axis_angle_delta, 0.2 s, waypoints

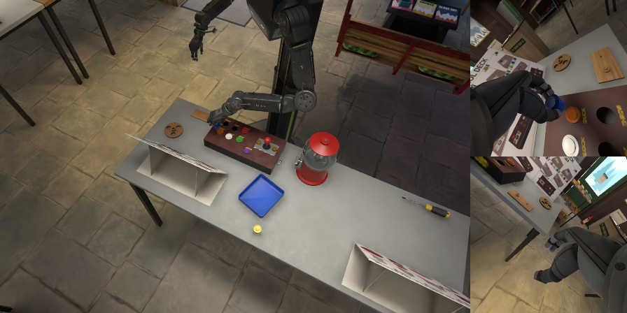R 347 -284 950, 0 0 -100, 77 64 0, 50, tips 13 8 105, 20 70 106, 5 71 105, -8 33 56, -18 33 50. L 418 214 936, 4 -1 -100, -94 34 -4, 28, tips 13 -18 104, 20 -59 105, 6 -59 105, -8 -35 48, -18 -35 42. Base. Camera 683 1109 2090, -20 -50 -84, -93 37 0

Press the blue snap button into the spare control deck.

right position: 0.0 0.0 0.0; rotation: -0.51 -0.85 -0.14 0.1; gripper: 4.9; thumb: 0.0 0.0 0.0; index: 0.0 0.0 0.0; middle: 0.0 -0.1 0.0; ring: 0.0 0.0 0.0; little: 0.0 0.0 0.0
left position: -6.6 0.8 -0.8; rotation: -0.25 0.90 -0.37 0.5; gripper: 1.4; thumb: 0.1 -1.1 -0.2; index: -0.1 0.6 -0.1; middle: 0.0 0.6 -0.2; ring: -0.1 -0.1 0.0; little: 0.0 0.0 0.0
base: 0.0 0.0 0.0
